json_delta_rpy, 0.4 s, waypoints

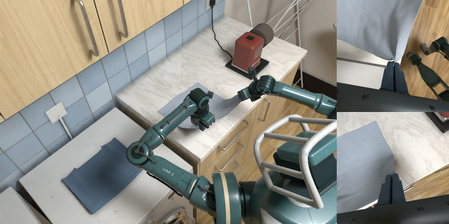R 600 44 1044, 51 27 -82, 47 -88 0, 2. L 424 244 1048, 8 -9 -99, -73 -68 0, 2. Camera -328 339 2069, 64 4 -77, -2 -100 -7

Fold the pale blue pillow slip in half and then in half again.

{"right": {"position": {"x": -15.3, "y": -7.8, "z": 70.6}, "rotation": {"roll": 2.7, "pitch": -5.9, "yaw": 9.7}, "grip": 0.03}, "left": {"position": {"x": -24.6, "y": -15.1, "z": 72.6}, "rotation": {"roll": -6.9, "pitch": -5.6, "yaw": 2.7}, "grip": 0.02}}
